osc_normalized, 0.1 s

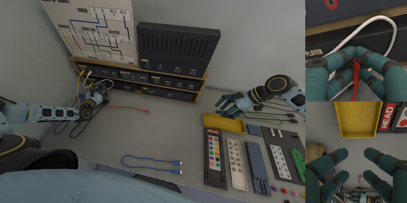R 512 -193 920, -4 50 -86, -100 -8 0, 20, tips 19 -18 131, 19 18 131, -19 18 131, -19 -18 131. L 518 462 858, 97 15 -18, 10 -97 -24, 0, tips 19 3 132, 19 -7 132, -19 -11 131, -19 11 131. Base. Head 17 54. Camera 123 22 1422, 55 17 -81, 29 -96 0

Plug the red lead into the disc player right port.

[0.000, 0.000, 0.000, 0.000, 0.000, 0.000, 0.63, 0.000, 0.000, 0.000, 0.000, 0.000, 0.000, 0.000, 0.000, 0.000, 0.000, 0.000, 0.000, 0.004, 0.000, -0.001, 0.000, 0.001, -0.007, 1.00, 0.000, 0.000, 0.000, 0.000, 0.000, 0.000, 0.000, 0.000, 0.000, 0.000, 0.000, 0.000, 0.000, 0.000, 0.000, 0.000, 0.000]
